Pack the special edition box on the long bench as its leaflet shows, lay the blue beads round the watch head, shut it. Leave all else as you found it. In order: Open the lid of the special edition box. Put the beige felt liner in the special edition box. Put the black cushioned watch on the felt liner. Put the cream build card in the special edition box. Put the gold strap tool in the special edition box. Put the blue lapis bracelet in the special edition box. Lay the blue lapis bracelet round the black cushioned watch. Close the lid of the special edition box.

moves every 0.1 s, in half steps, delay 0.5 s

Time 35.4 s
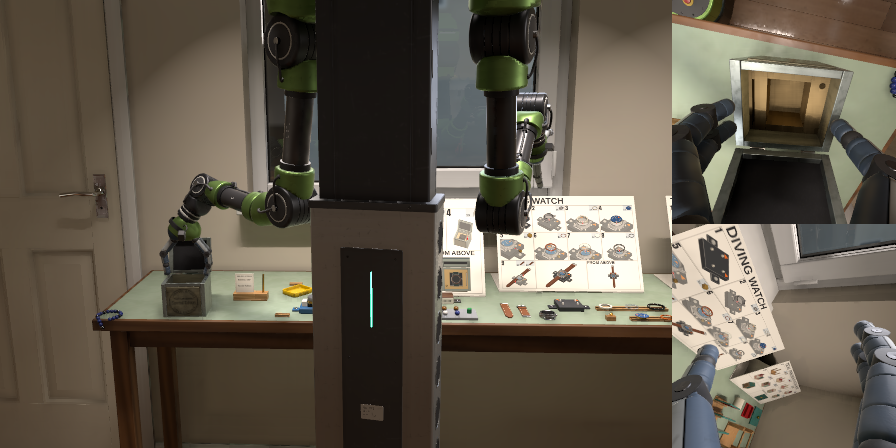C513 R642569731542536583517407532126t500425646i512574647m488574647e590586630 L395641720500600499400500499088t500553645i512448647m488448646e473586659

L663474566501536497500
L661480566501542497500
L661482566501546497500
L659482567501550497500
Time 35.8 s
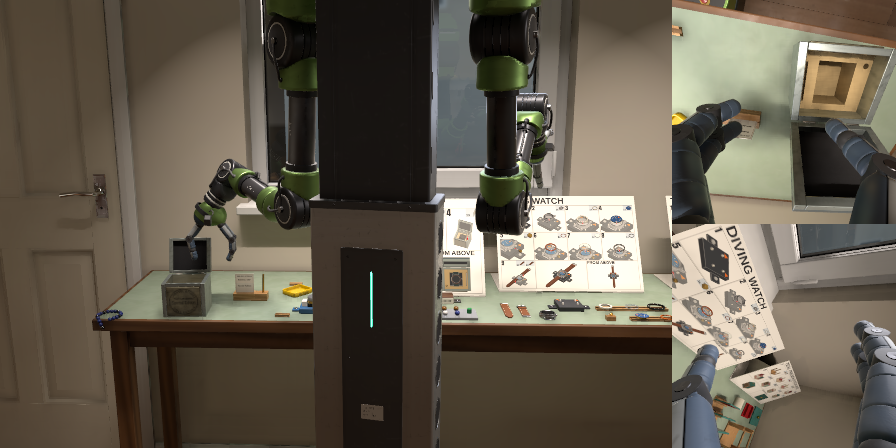C513 R642569731542536583517407532126t500425646i512574647m488574647e590586630 L411633726500600499400500502081t500550645i512451647m488451646e478586655

L659480571501554497500
L656480574501556497500
L652482576501550497500
L644486572501542497500
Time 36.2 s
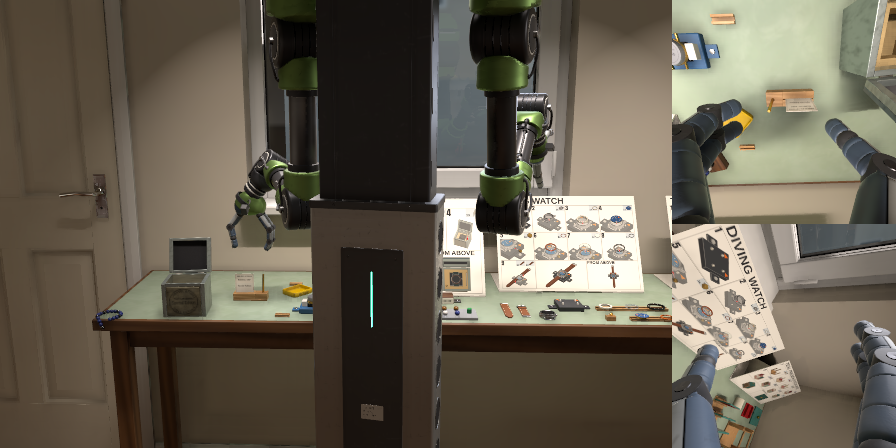C513 R642569731542536583517407532126t500425646i512574647m488574647e590586630 L441628738499600499403499523080t500550645i512452647m488452646e480586652

L626490564501530497500
L605492552501520497500
L577492537
L550494523501506497500
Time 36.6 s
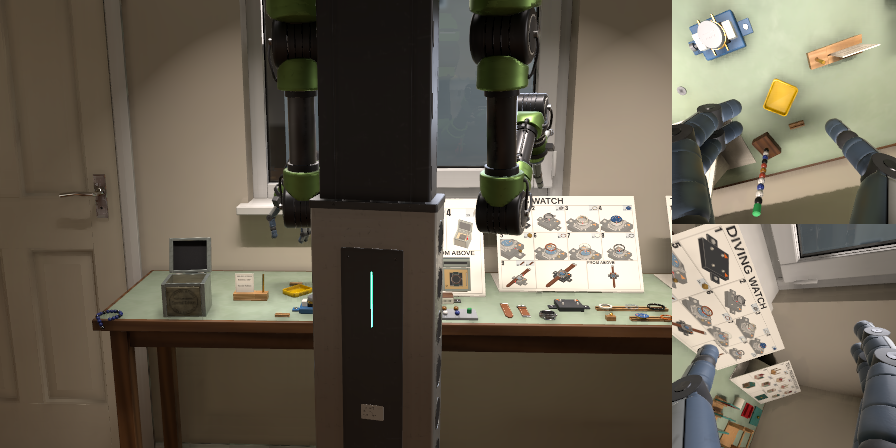C513 R642569731542536583517407532126t500425646i512574647m488574647e590586630 L464625748499600500412499547080t500550645i512452647m488452646e480586655

L527496512
L512498504499502498500
hold
hold
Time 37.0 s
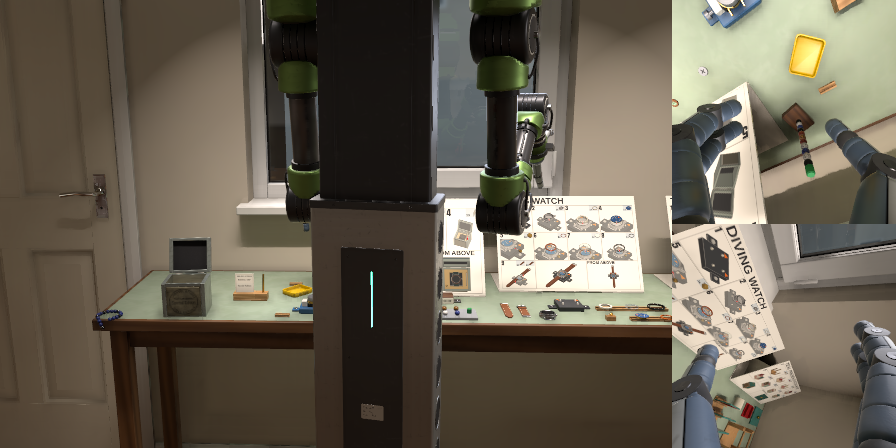C513 R642570731542536583517407532126t500425646i512574647m488574647e590586630 L487623760499600500423499564080t500550645i512452647m488452646e483585665

hold
hold
hold
L497500499
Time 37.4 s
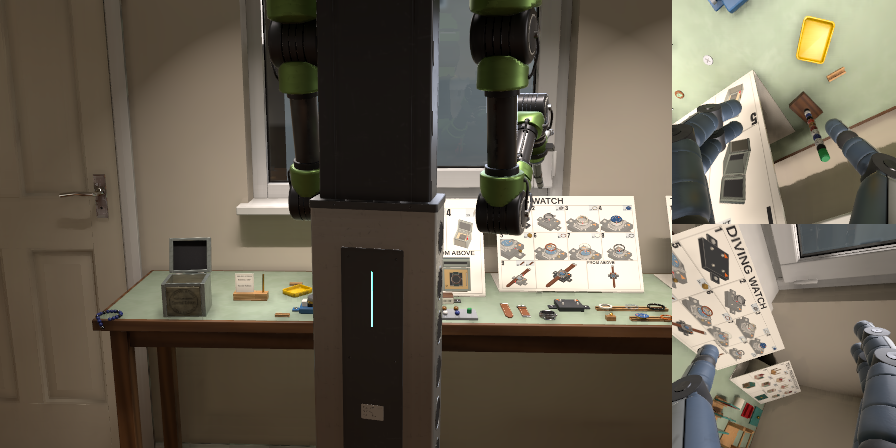C513 R642569731542536583517407532126t500425646i512574647m488574647e590586630 L492623762500600500425500566080t500550645i512452647m488452646e484585669

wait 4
B500506502
B500516506
B501528511
B501539515
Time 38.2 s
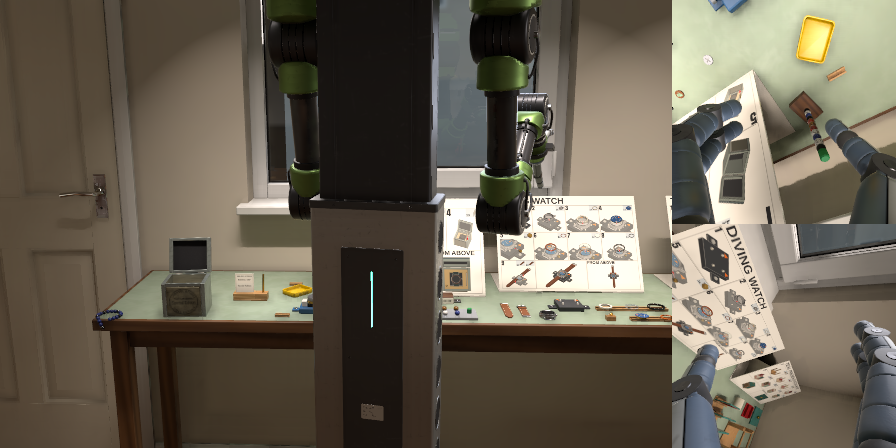C513 R642569731542536583517407532126t500425646i512574647m488574647e590586630 L492623763500600500425500566080t500550645i512452647m488452646e484585669

B501549518
B501555521
B501560523
B501563524
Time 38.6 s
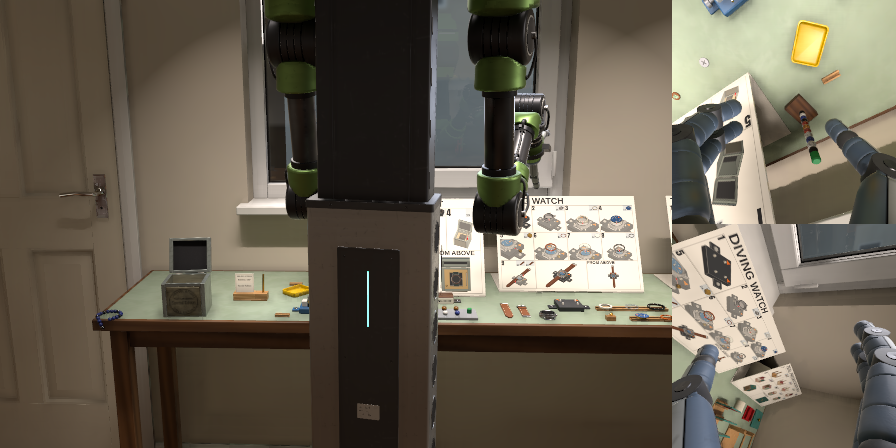C513 R638570733541536584517407532126t500425646i512574647m488574647e587586631 L488623763500600500424500565080t500550645i512452647m488452646e481585669

B500563524
B500561524
B501557523
B501551520
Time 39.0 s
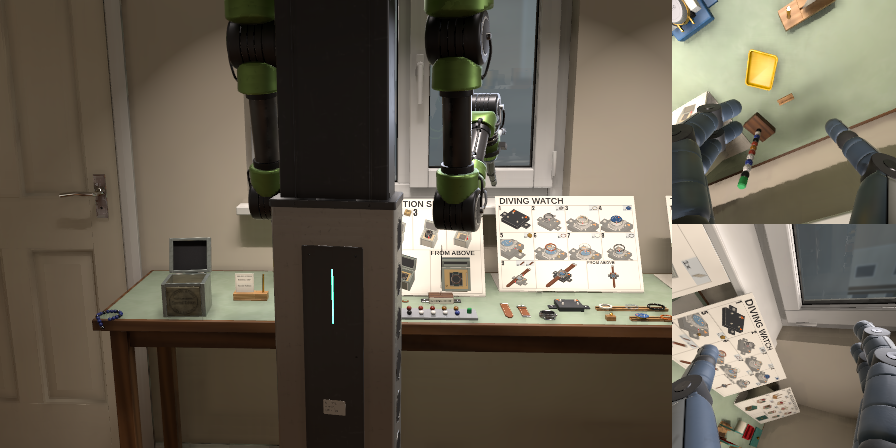C513 R608569747536536586514407533126t500425646i512574647m488574647e568586640 L457623767500600500420500560080t500550645i512452647m488452646e459585673

B501543517
B501534513
B501523509
B500511504
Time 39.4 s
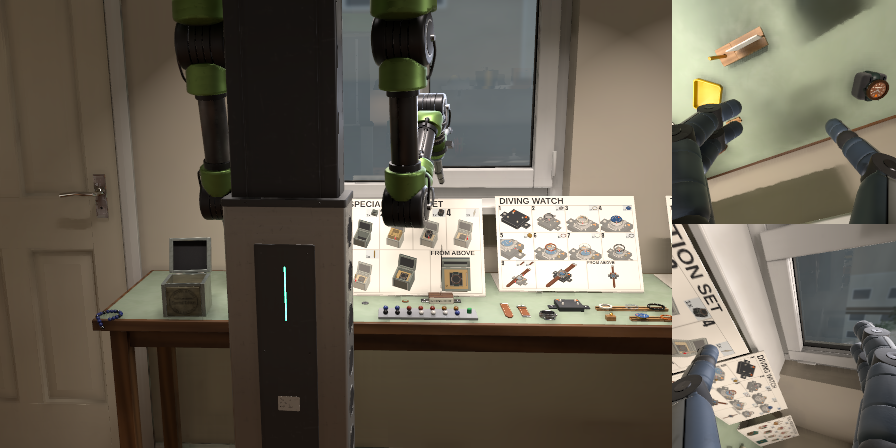C513 R577569758531536588512407534126t500425646i512574647m488574647e540586650 L425623769500600500417500555080t500550645i512452647m488452646e430585675

hold
hold
hold
hold
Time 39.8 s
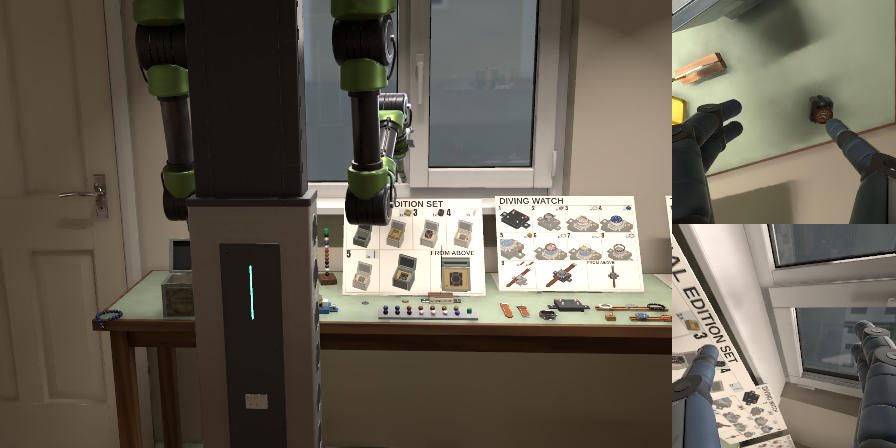C513 R549569766526536590510407535126t500425646i512574647m488574647e520586656 L396623769501600500414501550080t500550645i512452647m488452646e408585675

hold
hold
hold
hold
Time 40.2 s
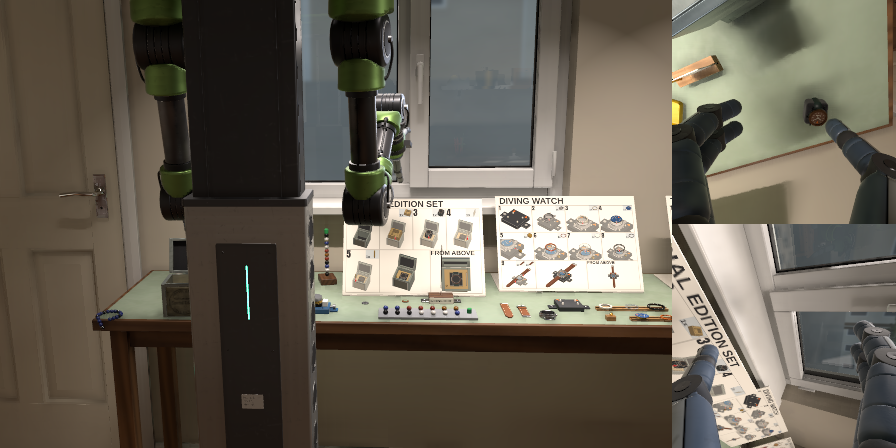C513 R548570766526536590510407535126t500425646i512574647m488574647e517586657 L395623768500600500414500550080t500550645i512452647m488452646e405585675

hold
L497508510
L490522525
L478542546
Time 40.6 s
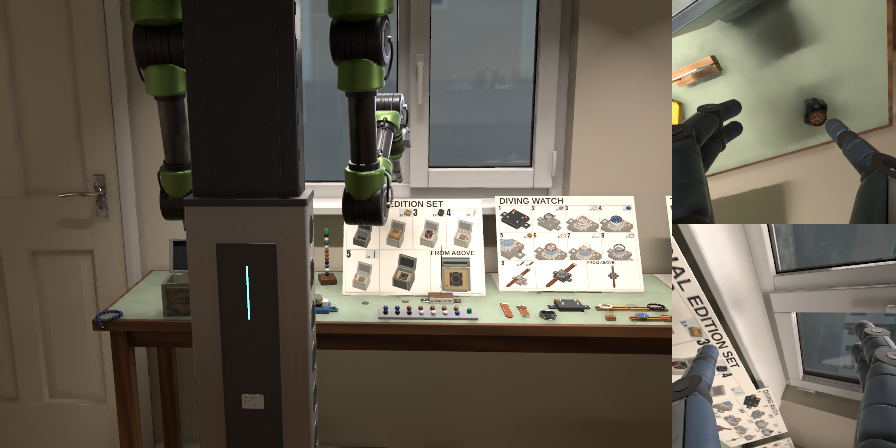C513 R548569767526536590510407535126t500425646i512574647m488574647e517586657 L395623768500600500413500550080t500550645i512452647m488452646e405585675

L471558563
L466566573
L467568575
L473560567
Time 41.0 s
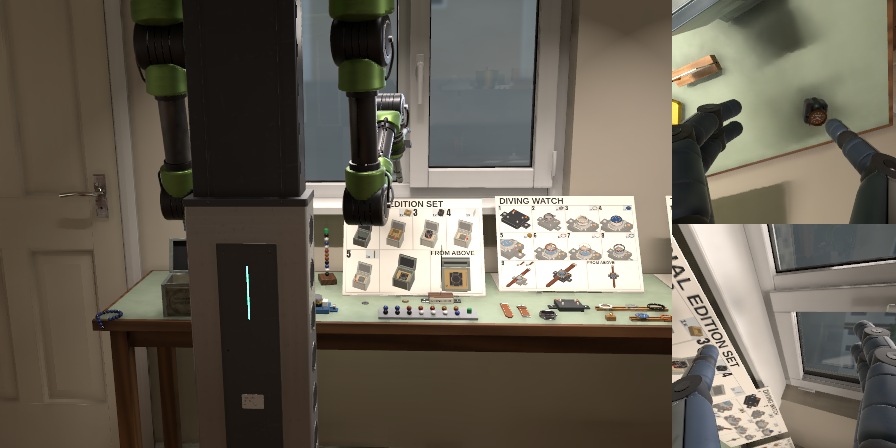C513 R548569766526536590510407535126t500425646i512574647m488574647e517586657 L395623769500600500414500550080t500550645i512452647m488452646e405585675

L479550556
L485536541
L490524527
L495512515
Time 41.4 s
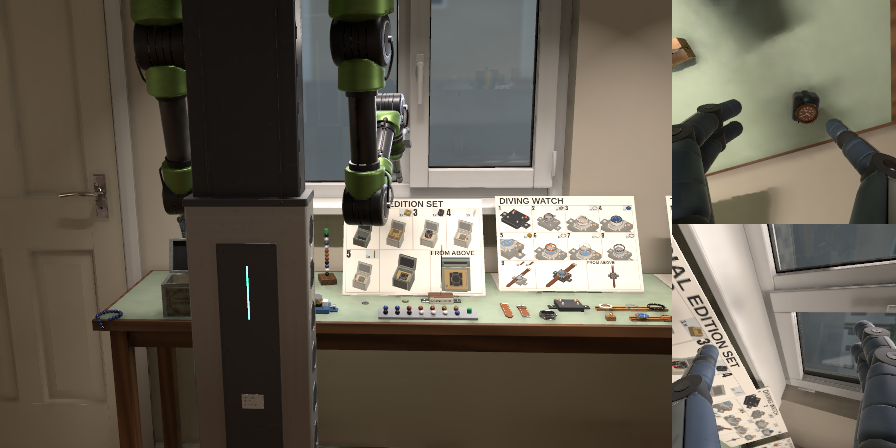C513 R548569767526536590510407535126t500425646i512574647m488574647e517586657 L390633780500600499413501550080t500550645i512452647m488452646e405583683

hold
hold
hold
L498522501500494500500t500495500i500504500m500505500
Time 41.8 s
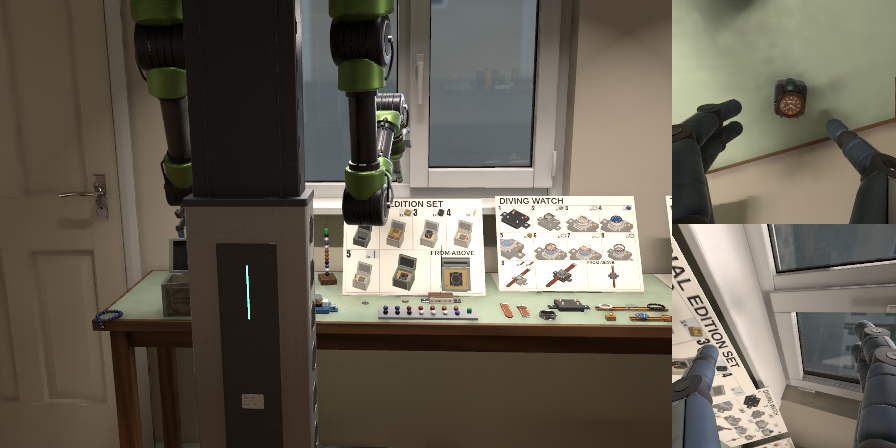C513 R548569767526536590510407535126t500425646i512574647m488574647e517586657 L387642789500600499413501550080t500550645i512452647m488452646e404579694

L496544501500490500500t500494500i500505500
L497560503498490501500t500494500i500505500m500505500
L497562503500492500500t500494500i500505500m500505500
L498552501i500505500m500505500
L499540498t500496500i500503500m500503500
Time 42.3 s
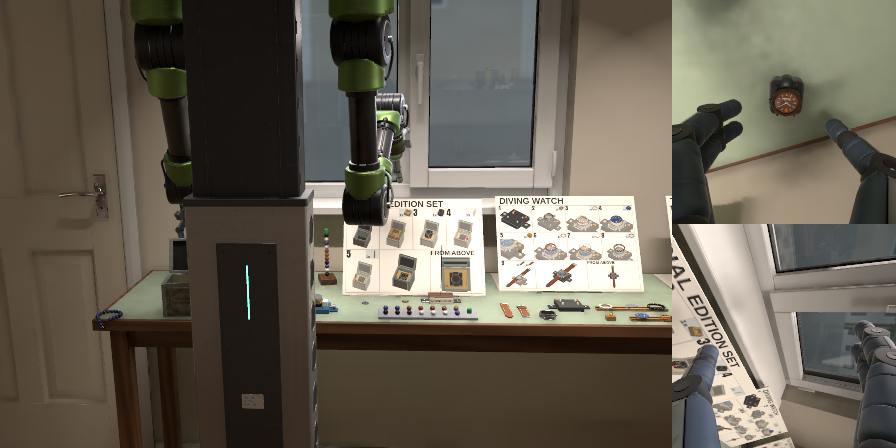C513 R548569767526536590510407535126t500425646i512574647m488574647e517586657 L386643791500600500413500550080t500550645i512452647m488452646e403578696

L499522498t500499500i500502500m500502500
hold
L501502497i500501500
Lt500496500i500504500m500504500
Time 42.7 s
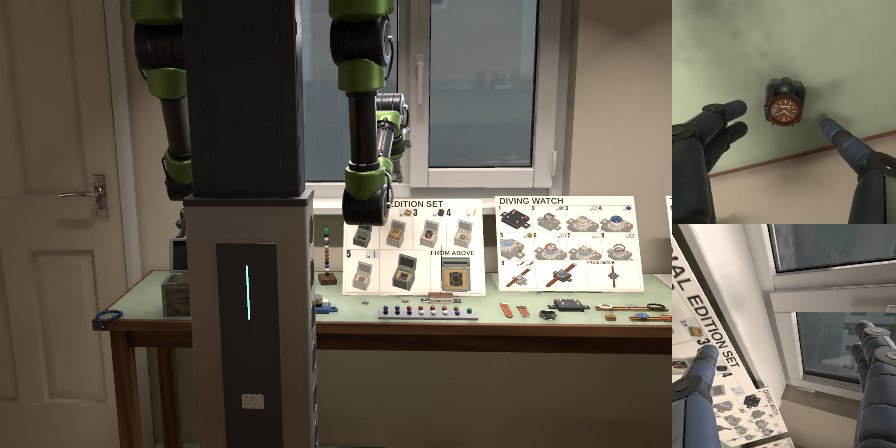C513 R548569767526536590510407535126t500425646i512574647m488574647e517586657 L386651792500600499411501546068t500543645i512457647m488457646e403577699

Lt500488500i500512500m500512500
Lt500488500i500512500m500512500
Lt500488500i500512500m500512500
Lt500499500i500501500m500501500
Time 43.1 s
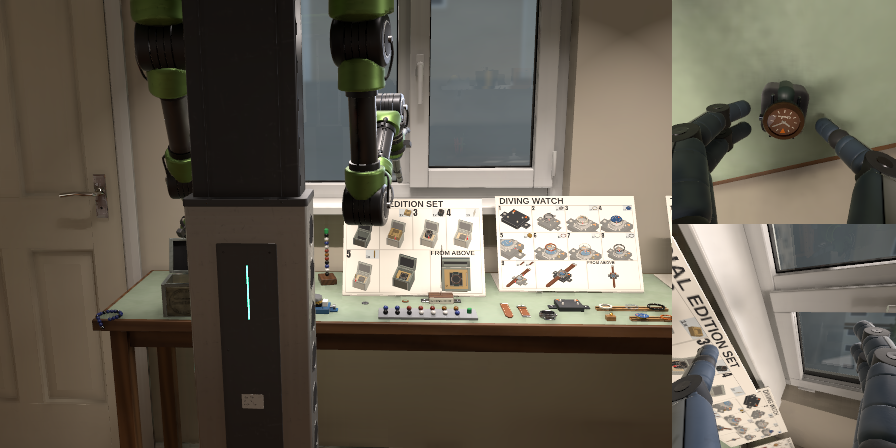C513 R548569767526536590510407535126t500425646i512574647m488574647e517586657 L386657792500600500411501545062t500540645i512460647m488460646e403576701

Lt500496499i500503499m500502499
Lt500492498i500507499m500506499
Lt500488497i500509498m500509498
Li500509498
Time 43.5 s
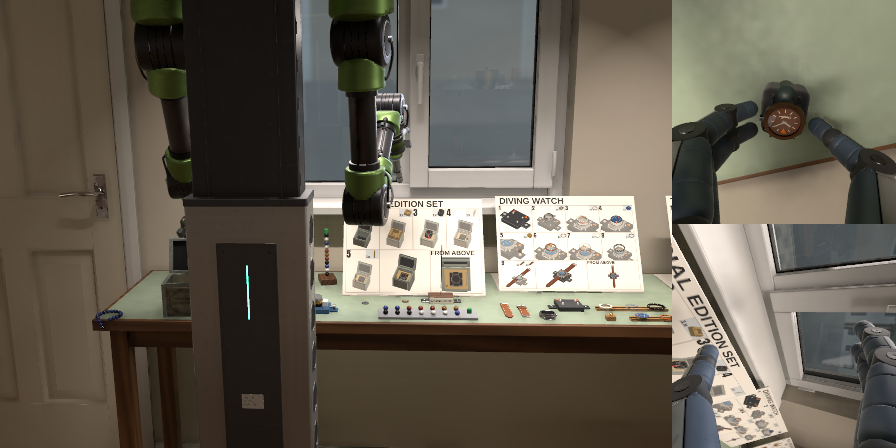C513 R548569767526536590510407535126t500425646i512574647m488574647e517586657 L386657792500600500411500545044t500531645i512469647m488469647e403576701

Li500509498m500507499
hold
Lt500494498i500507498m500504499
Lt500494499
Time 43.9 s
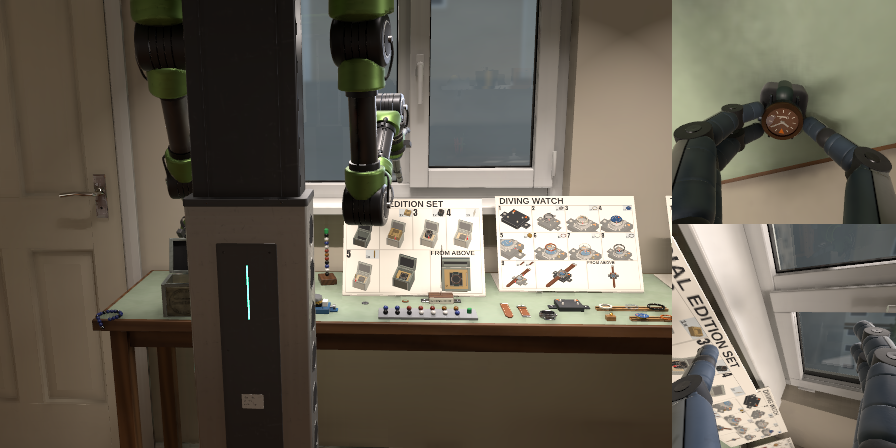C513 R548569767526536590510407535126t500425646i512574647m488574647e517586657 L386657792500600500411500545034t500526645i512473646m488474646e403576701

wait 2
L495480491
L488460479
L472442451
L452432419
L432428386500496500500t500492498m500505499
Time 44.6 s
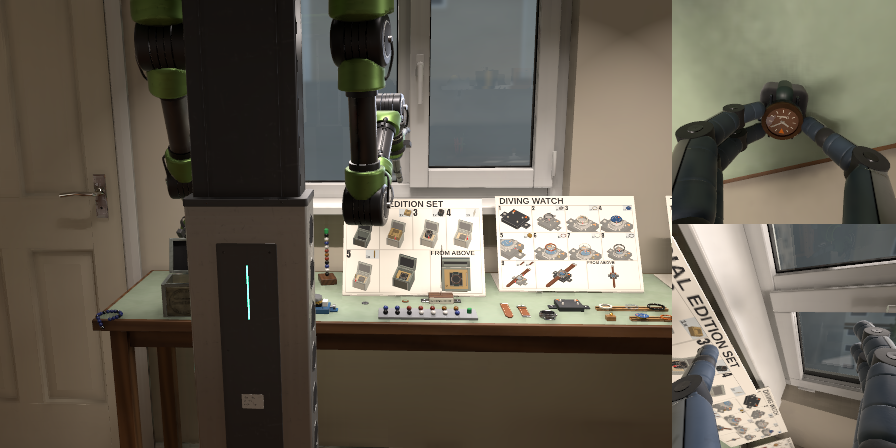C513 R548569767526536590510407535126t500425646i512574647m488574647e517586657 L386657792500600500411501545033t500525645i512474646m488476646e403576701

L421428367498494501500t500491497i500508498m500506499
L414432359498488501500t500489497i500509498
L415434356498484501500t500490497
L429434353498478501500m500507498
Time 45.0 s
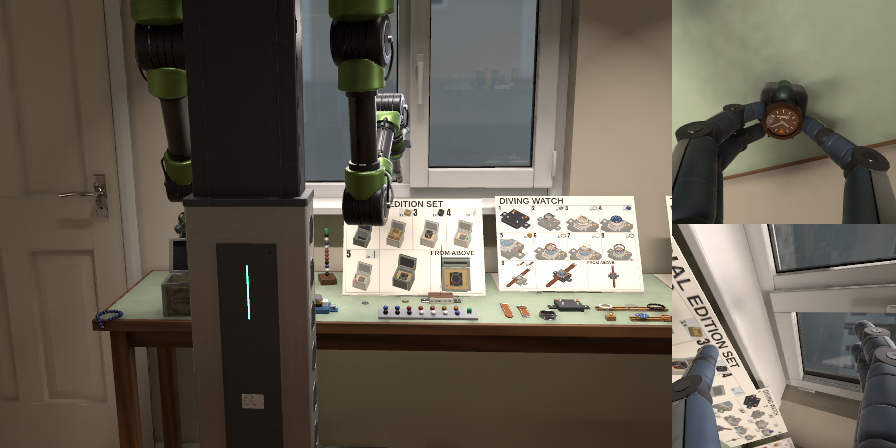C513 R548570767526536590510407535126t500425646i512574647m488574647e517586657 L384652789500600500411500545033t500525645i512474646m488476646e403578696

L449430350498472501500
L484428347498466501500
L516428348498464501500
L552446365498464501500
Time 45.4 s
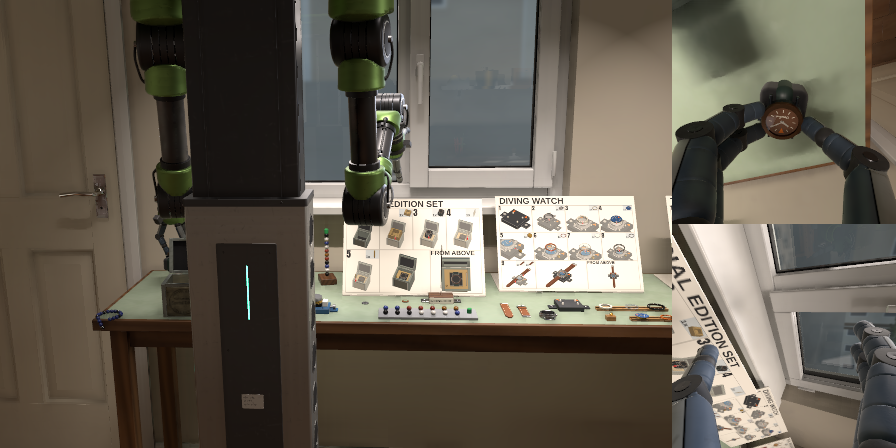C513 R548569766526536590510407535126t500425646i512574647m488574647e517586657 L374642772500600500410500543032t500525645i512474646m488476646e401584676

L580470389498468501500
L602498422498472501500
L613520447498478501500
L616532463499482498500
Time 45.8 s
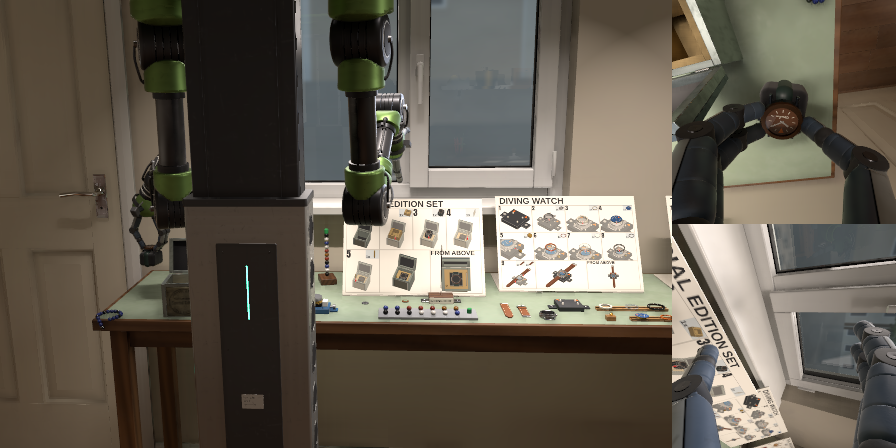C513 R548569767526536590510407535126t500425646i512574647m488574647e517586657 L362629745501600500404500528032t500525645i512474646m488476646e404586658

L609540472499484498500
L584548479499488498500
L556556484
L531554491
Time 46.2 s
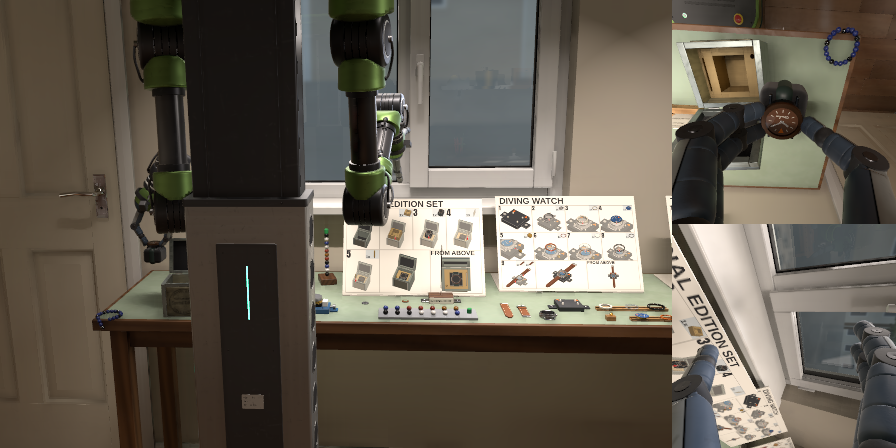C513 R548569766526536590510407535126t500425646i512574647m488574647e517586657 L373623725500600500400500510032t500525645i512474646m488476646e408585641

L514544497
L504526499
hold
hold
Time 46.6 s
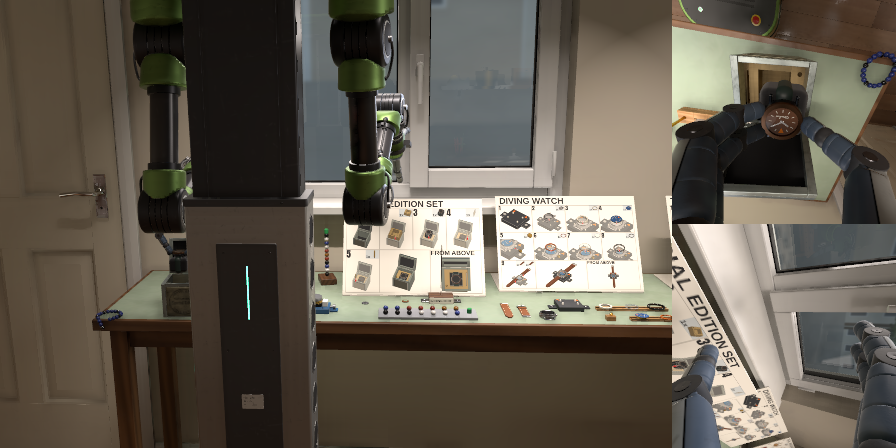C513 R548569767526536590510407535126t500425646i512574647m488574647e517586657 L389628720500600500400500501032t500525645i512474646m488476646e402583634

hold
hold
L497506503
L492512507503498501500
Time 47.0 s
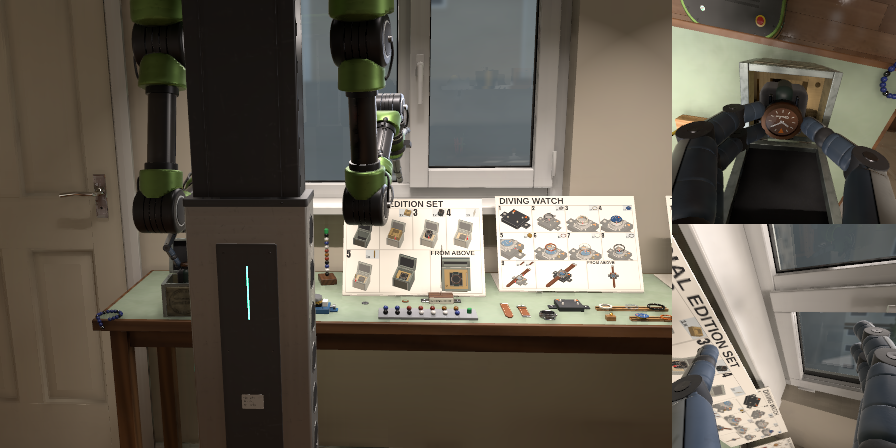C513 R548569767526536590510407535126t500425646i512574647m488574647e517586657 L395637719500600499400500499032t500525645i512474646m488476646e401583634

L490518508
L493520505
L496522499
L497524499
L500526500
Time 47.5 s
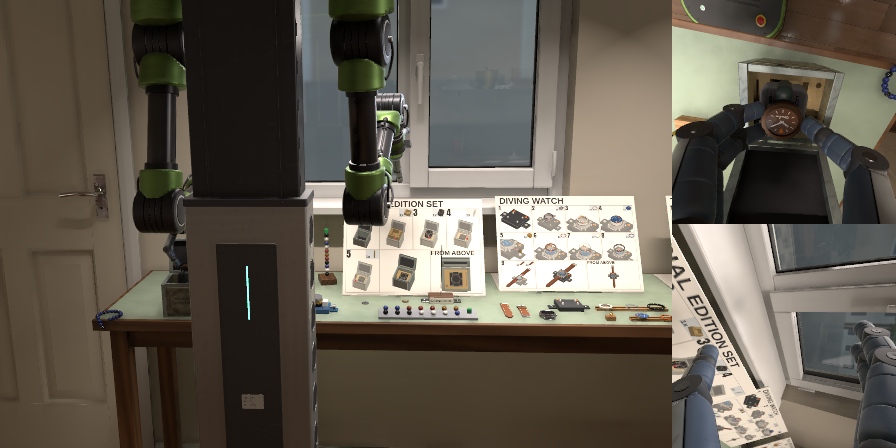C513 R548569766526536590510407535126t500425646i512574647m488574647e517586657 L395637719501600499400501499032t500525645i512474646m488476646e401583634

L500530500
L502530499
L501530497
L501526497
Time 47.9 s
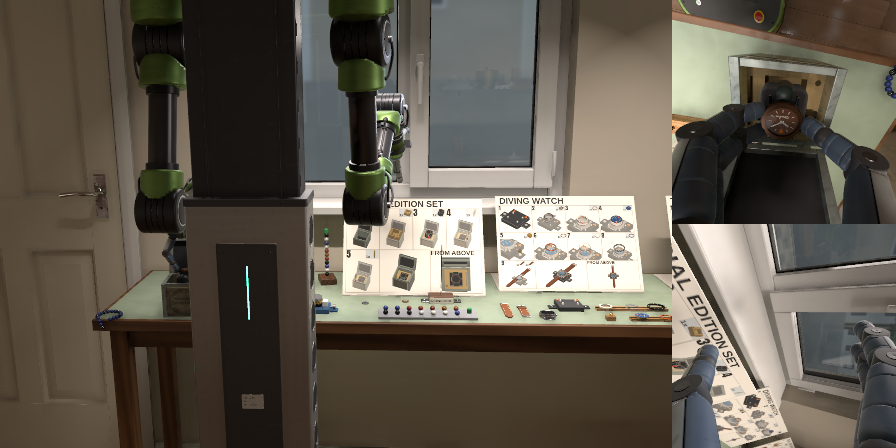C513 R548569767526536590510407535126t500425646i512574647m488574647e517586657 L393641720500600500400500498032t500525645i512474646m488476646e401583635

L500524500t500493498i500507498m500505498
L500516500t500498500i500502500m500502500
Lt500501500i500499500m500499500
Lt500502500i500498500m500498500
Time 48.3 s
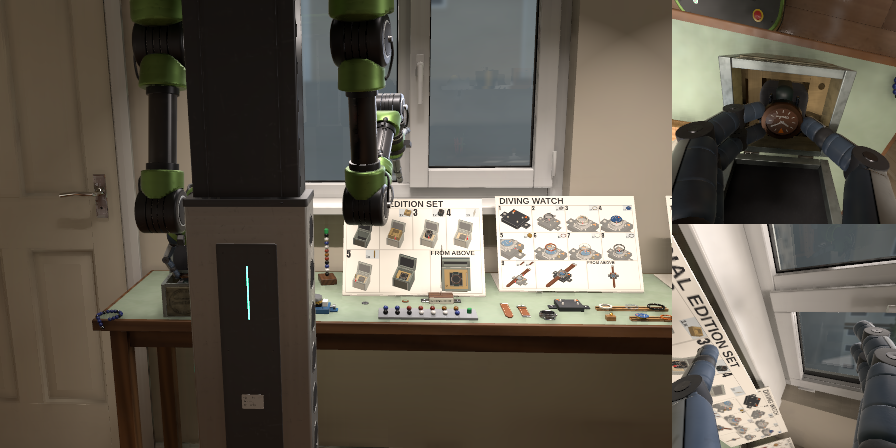C513 R548569767526536590510407535126t500425646i512574647m488574647e517586657 L393646720500600500400500498032t500525645i512474646m488476646e402584635

Lt500502500i500497500m500497500
Li500497500
Li500497500
Li500497500
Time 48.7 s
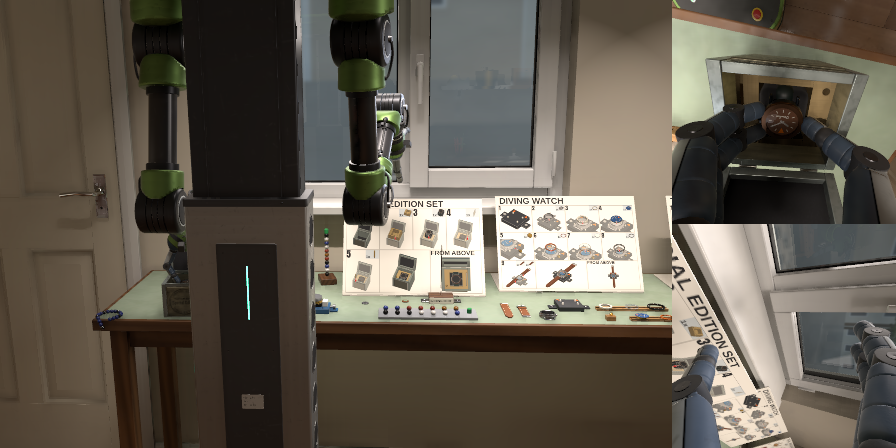C513 R548569767526536590510407535126t500425646i512574647m488574647e517586657 L393650720500600500400500498033t500525645i512474646m488476646e402584636

hold
Li500496500
Lt500501499m500498500
Li500495500
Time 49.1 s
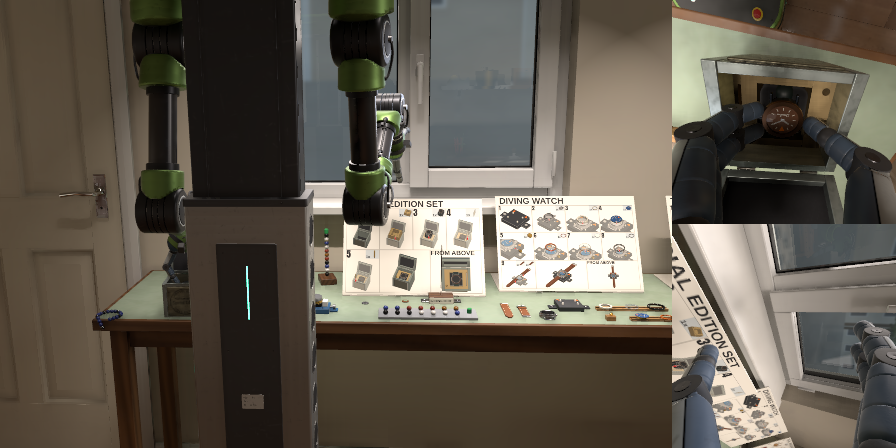C513 R548569767526536590510407535126t500425646i512574647m488574647e517586657 L393650721500600500400500498037t500527645i512473647m488473646e402584636

Lt500502500
hold
Li500495500
L501490497
L503472497t500503500
L509452497500508500500t500498501i500503501m500504501
L522440496500520500500i500504501
L540436494500540500500m500504500
L561440493500562500500t500499500i500501500m500501500
L580450493500578500500t500495499i500504499m500504499
L592464495499588498500t500499500m500501500
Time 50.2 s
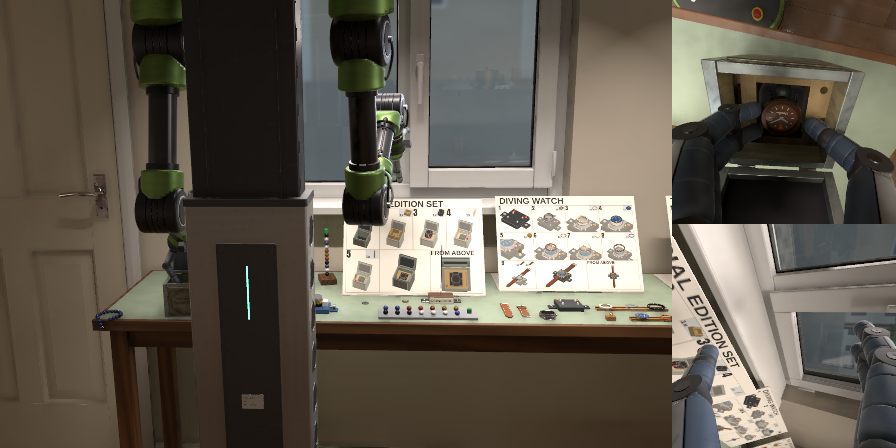C513 R548569767526536590510407535126t500425646i512574647m488574647e517586657 L394649721500600501400500498040t500528645i512470646m488472646e401584635

L593478505499592498500i500503500
L587490518499592498500m500499500
L578502534500592500500
L567510553500592500500
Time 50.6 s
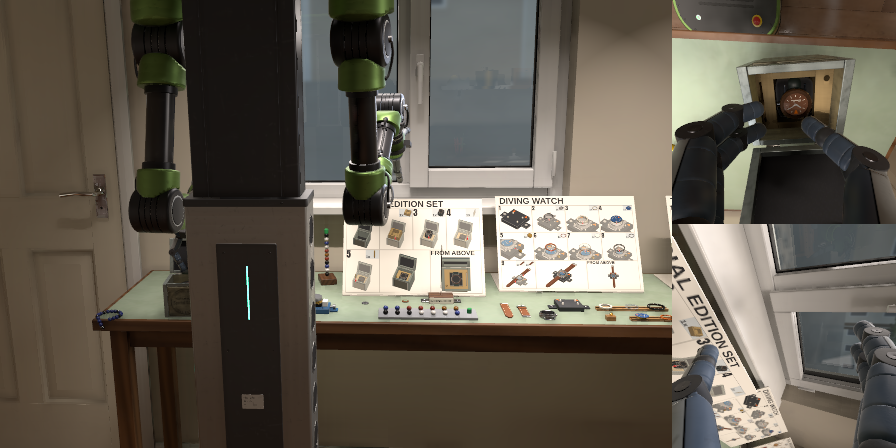C513 R548569767526536590510407535126t500425646i512574647m488574647e517586657 L398640720500600501401500512035t500526646i512473647m488475647e399583632

L559518570499592498500
L552520588501592497500
L544522595501586497500
L536520589502576499500
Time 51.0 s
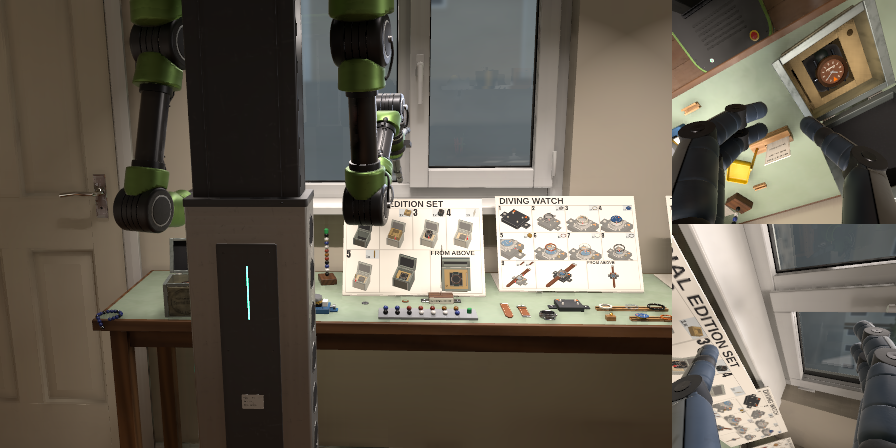C513 R548569766526536590510407535126t500425646i512574647m488574647e517586657 L414634721500600500423500564031t500524645i512476647m488477647e392582631

L526518574502558499500
L519512553504542499500
L511508532503526497500
hold
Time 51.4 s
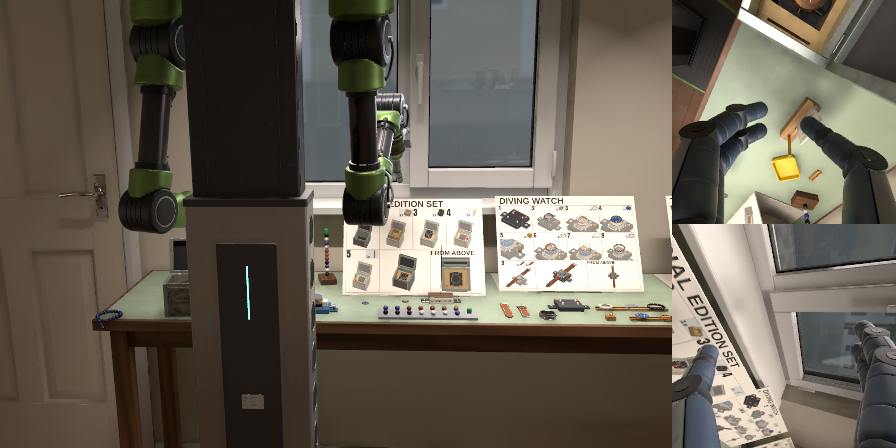C513 R548569767526536590510407535126t500425646i512574647m488574647e517586657 L425637731499600498466501594031t500525646i512476647m488476647e394584637

L502500506
hold
L500500500500500500500
L499500498
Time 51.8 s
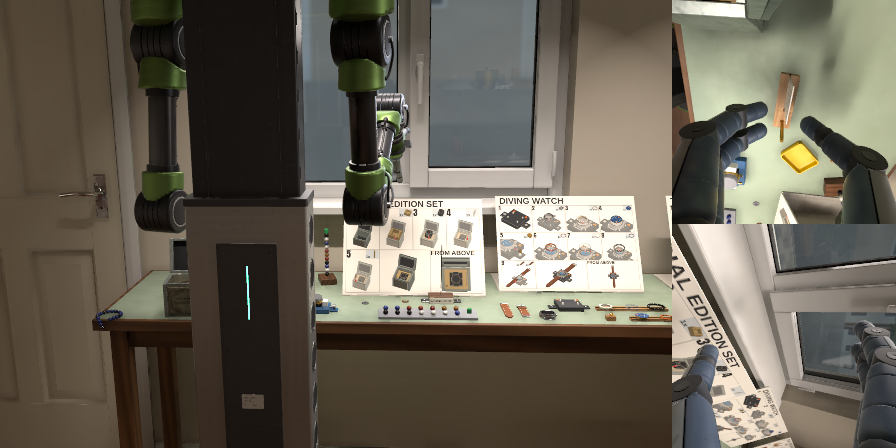C513 R548570767526536590510407535126t500425646i512574647m488574647e517586657 L430640744499600499503501600031t500525646i512476647m488476647e400586646

L499502498t500496500i500504500m500504500
L497518492t500497499i500503499m500502499
L496538489500498500500t500497500i500503500m500503500
L495554487t500498500i500502500
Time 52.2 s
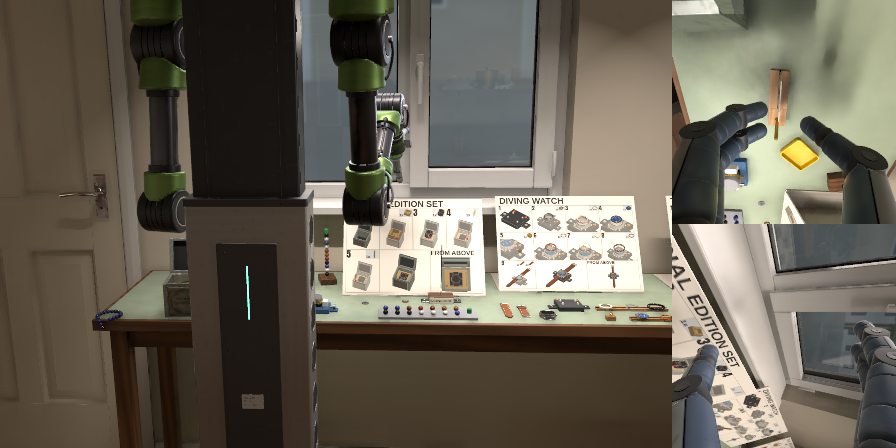C513 R548569766526536590510407535126t500425646i512574647m488574647e517586657 L431640746500600500509500600031t500525646i512476647m488476647e400586647

L497560491t500495498i500504499m500504499
L498552494500500500500t500499500i500501500m500501500
L501540497t500501500
L501524497t500502501
hold
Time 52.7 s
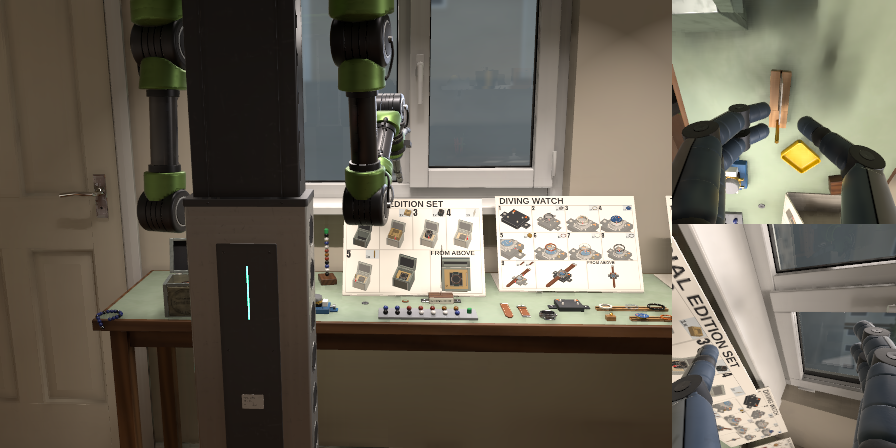C513 R548569767526536590510407535126t500425646i512574647m488574647e517586657 L431643746500600500509500600025t500522645i512479646m488479646e400586647

hold
Lt500497500i500504500m500503500
Lt500496500m500504500
Lt500496500i500505500m500504500
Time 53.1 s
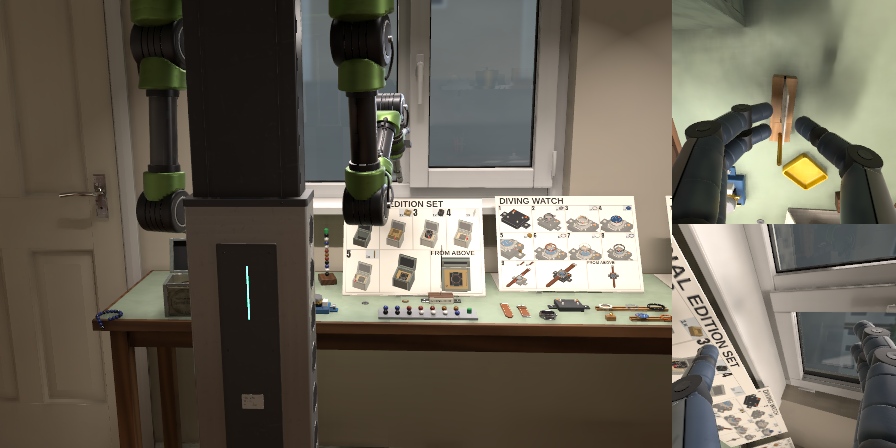C513 R548569767526536590510407535126t500425646i512574647m488574647e517586657 L431652745500600499508501600021t500520645i512481646m488481646e400586647

Lt500496500i500505500m500504500
Lt500496500i500505500m500504500
Lt500496500i500505500m500504500
Lt500496500i500505500m500504500
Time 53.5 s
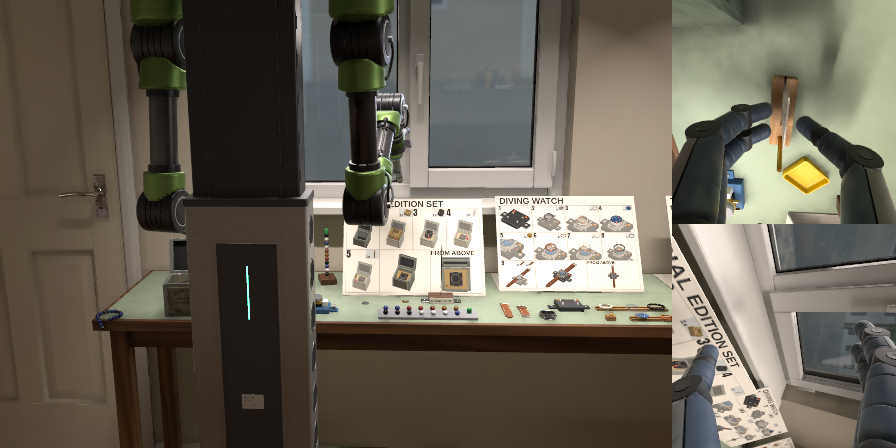C513 R548569767526536590510407535126t500425646i512574647m488574647e517586657 L431654745500600499508501600022t500520645i512481646m488481646e400586647

Lt500496500i500505500m500504500
Lt500496500i500505500m500504500
Lt500496500i500505500m500504500
Lt500496500m500504500
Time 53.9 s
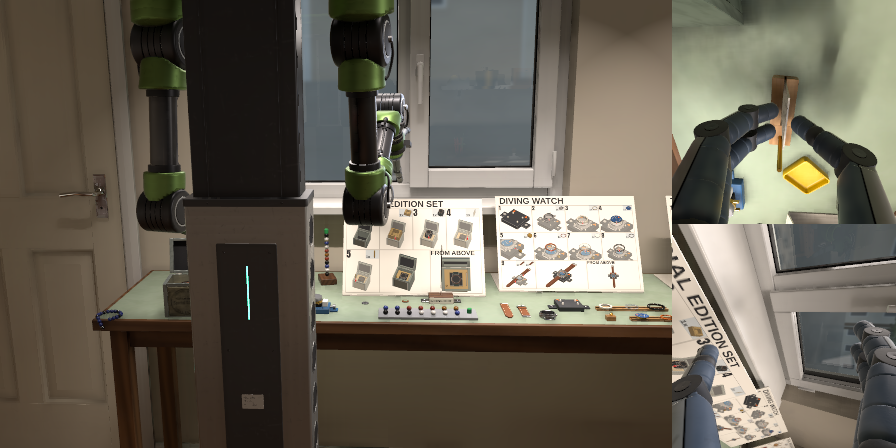C513 R548569767526536590510407535126t500425646i512574647m488574647e517586657 L431654745500600499508501600011t500515645i512487647m488486646e400586647

Lt500501500i500500499m500505500
Lt500498498i500504498m500501499
Lt500494497i500506497m500502498
Lt500490496i500508497m500503498
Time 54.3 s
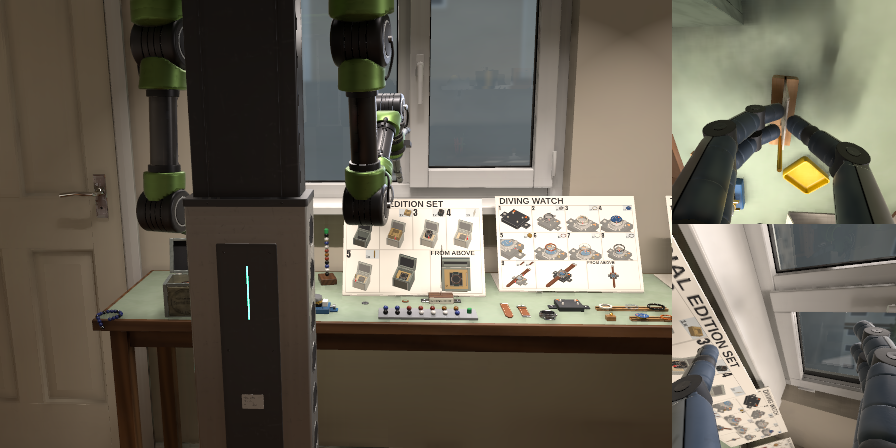C513 R548569767526536590510407535126t500425646i512574647m488574647e517586657 L431654745500600499508501600001t500510645i512493647m488490646e400586647

Li500507497m500504498
Lt500493497
L500490500m500505498
L500474500
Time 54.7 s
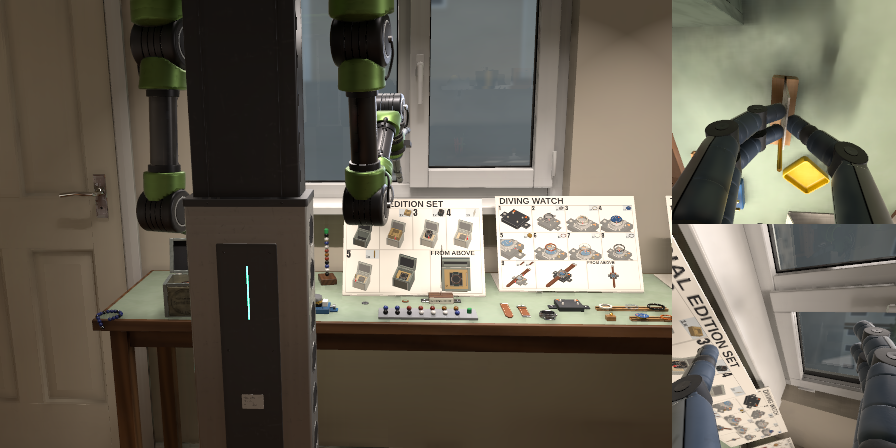C513 R548569767526536590510407535126t500425646i512574647m488574647e517586657 L431653745500600499508501600000t500510645i512493647m488494647e400586647

L499456496500496500500
L492444490499488498500
L482430479499470498500
L468414464499450496500
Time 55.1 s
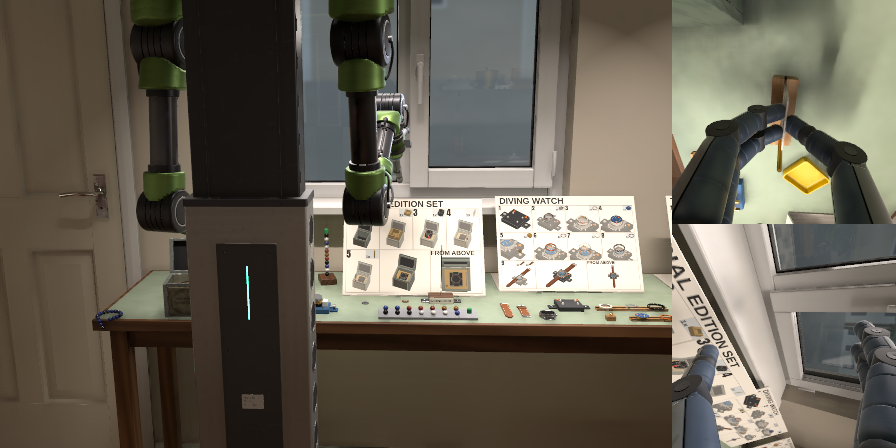C513 R548569767526536590510407535126t500425646i512574647m488574647e517586657 L431654745500600499508501600000t500508645i512494647m488493646e400586647

L457402451498430494500
L450402441499418492500
L444410437499412492500
L439426437501410491500
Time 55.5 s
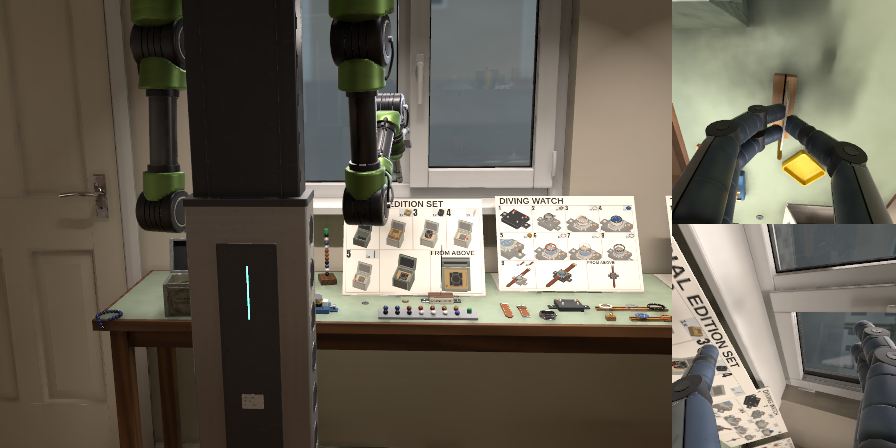C513 R548569767526536590510407535126t500425646i512574647m488574647e517586657 L430648744500600499506501600000t500508645i512494647m488493646e400585646

L439442441501408491500
L438458445502408493500
L440472451504408492500
L443486452504408494500
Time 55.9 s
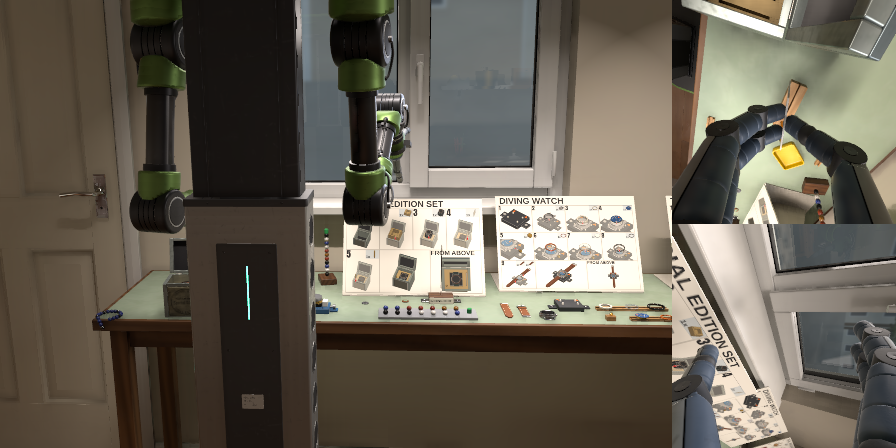C513 R548569767526536590510407535126t500425646i512574647m488574647e517586657 L424633738504600499472502596000t500508645i512494647m488493646e398584640

L446504455505410496500
L451526458505414496500
L462542465506428498500
L476552474504446499500
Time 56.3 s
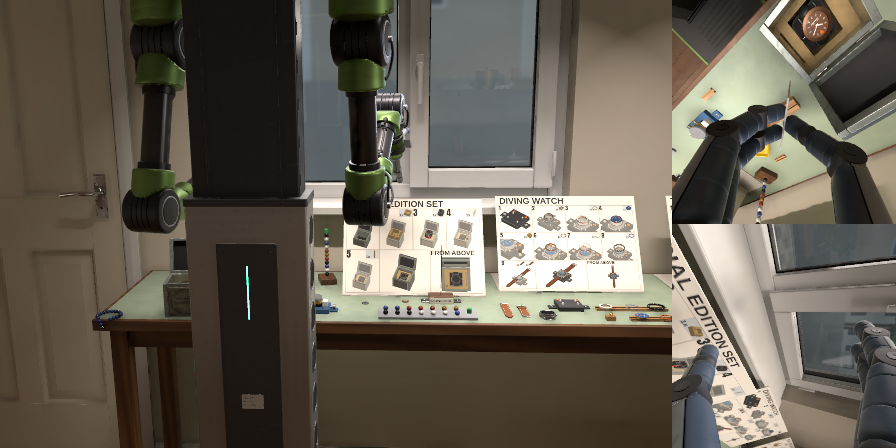C513 R548569766526536590510407535126t500425646i512574647m488574647e517586657 L415622728509600504428504570000t500508645i512494647m488493646e396583633

L490552482502466499500
L499546492500482500500
L504538494500492500500
L506530498
